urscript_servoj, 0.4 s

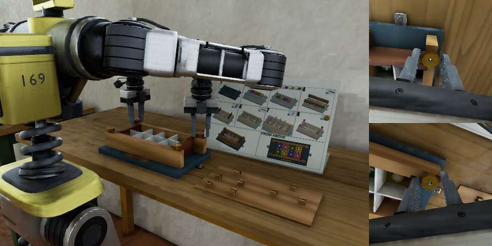R joints 79 40 -90 104 80 -85 31, 429 -147 930, 0 0 -100, 54 -84 0, 34. L joints 102 35 -120 104 -85 65 -31, 425 146 930, 0 0 -100, 99 -11 0, 34. Torso joints 459. Base. Camera -335 -616 1233, 78 55 -29, 57 -82 0
servoj([1.3750, 0.6967, -1.5674, 1.8129, 1.3947, -1.4861, 0.5487]) # right
rq_move(177) # right
servoj([1.7854, 0.6043, -2.0973, 1.8207, -1.4862, 1.1428, -0.5339]) # left
rq_move(175) # left
set_torso([0.459])
set_base([0.000, 0.000, 0.0000])

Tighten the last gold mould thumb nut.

servoj([1.4097, 0.6955, -1.6131, 1.8109, 1.4162, -1.4591, -0.3066]) # right
servoj([1.8066, 0.5944, -2.1258, 1.8204, -1.4681, 1.1194, 0.3210]) # left
set_base([0.000, 0.000, 0.0003])
